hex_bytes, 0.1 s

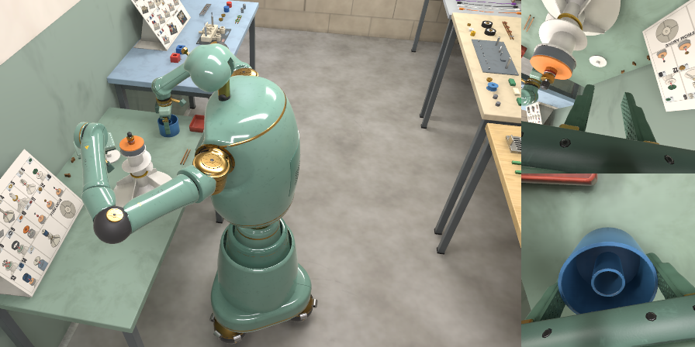R -425 1234 1639, 0 100 0, 8 0 -100, 93. L -522 919 1073, -27 77 58, -91 0 -42, 36. Base. Camera 1992, 0 69 73, 100 0 0

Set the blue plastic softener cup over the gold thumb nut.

80780C7A58008008003EE800800800800800800ABF800800800
